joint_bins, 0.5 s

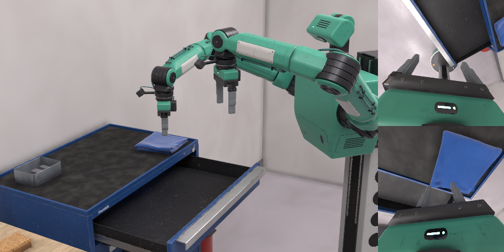R joints 116 20 -118 74 118 -81 60, 694 -123 1056, 1 -2 -100, -25 -97 1, 49. L joints 132 35 -106 93 -56 98 -124, 551 172 1226, 0 0 -100, 0 -100 0, 110. Torso joints 594. Camera 1049 1663 1702, -23 -92 -33, -97 25 -3

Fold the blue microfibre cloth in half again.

132 137 134 144 114 126 66 121 128 128 128 128 128 128 128 255 127
